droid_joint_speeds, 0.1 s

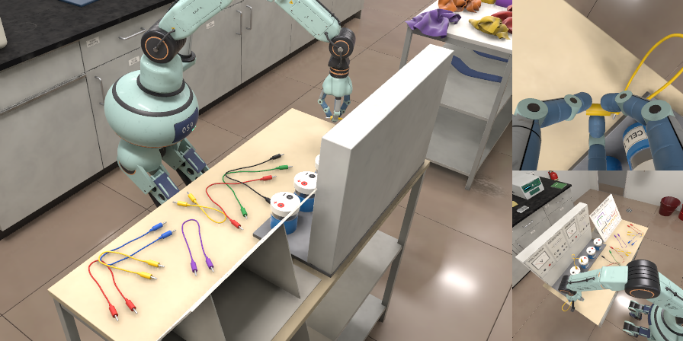R joints -13 32 84 -3 53 16, 533 126 74, 1 0 -100, 100 -3 1, 13, tips 0 -15 145, 11 6 144, -14 7 145. Torso joints 205. Base. Camera 1004 -1303 984, -37 70 -61, 88 48 2

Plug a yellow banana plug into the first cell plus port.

[0.06, -0.22, 0.26, 0.04, 0.00, -0.74, 1.00, 0.000, 0.000, 0.000, 0.000, 0.000, 0.000, 0.009, -0.005, -0.007, 0.000, 0.000, 0.000, 0.00]
